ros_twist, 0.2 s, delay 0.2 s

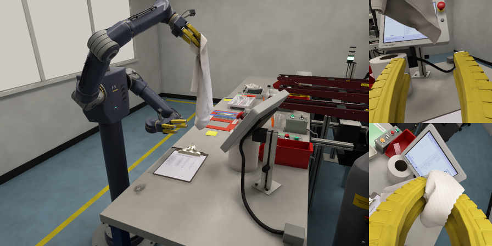R 663 -130 1543, 76 3 -64, 36 -85 38, 1. L 546 -123 1107, 91 -36 21, -37 -93 0, 71. Camera 973 -1339 1661, -29 88 -38, 95 31 -3

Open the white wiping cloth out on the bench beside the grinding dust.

right_twist: {linear: {x: 0.000, y: 0.000, z: 0.000}, angular: {x: 0.00, y: 0.00, z: 0.00}}
right_gripper: {position: 0.000}
left_twist: {linear: {x: 0.000, y: 0.000, z: 0.000}, angular: {x: 0.00, y: 0.00, z: 0.00}}
left_gripper: {position: 0.070}
